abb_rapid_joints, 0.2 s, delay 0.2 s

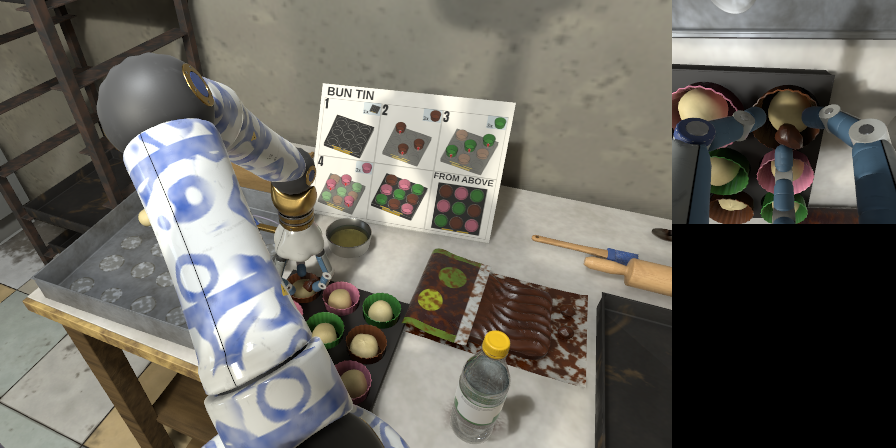R joints -59 48 -39 104 43 43 25, 460 236 53, 0 0 -100, 89 -46 0, 38, tips 0 -27 147, 23 13 147, -23 13 146. Torso joints 556. Base. Camera -69 -81 706, 70 32 -64, 40 -92 -3
MoveAbsJ [-59.3,47.8,-38.5,104.3,42.6,43.1,25.1], vmax, fine, tool0;
g_MoveTo 37.8;
Set_thumb [0.0,-27.0,146.6];
Set_index [23.3,13.5,146.6];
Set_middle [-23.3,13.3,146.5];
Set_torso [556.0];
Set_base [0.0,0.0,0.0];

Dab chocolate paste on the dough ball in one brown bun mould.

MoveAbsJ [-60.1,48.2,-38.8,102.8,42.2,44.2,26.8], vmax, fine, tool0;
g_MoveTo 38.2;
Set_thumb [0.0,-27.8,147.2];
Set_index [23.1,13.5,146.7];
Set_middle [-23.9,13.5,146.6];
Set_base [-0.3,-0.1,0.0];
